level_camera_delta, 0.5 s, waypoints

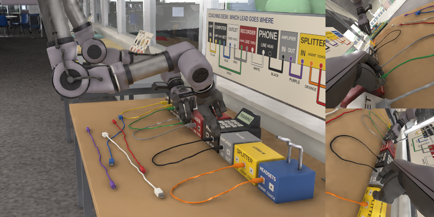R 155 362 1117, 43 90 -11, 1 12 99, 29, tips 15 25 124, 22 69 125, 5 69 125, -11 40 66, -27 38 60. L 84 447 1501, 20 96 -17, -28 23 93, 6, tips 16 -36 124, 21 -58 126, 5 -57 124, -12 -42 56, -28 -39 51. Base. Camera 1291, 0 26 97, 100 0 0

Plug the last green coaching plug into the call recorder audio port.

R501500501500500500501t500500500i500500500r500500500l500500500 L509497504500503499494t504469486i498519492m500513494r500499500l500499500 B500500500
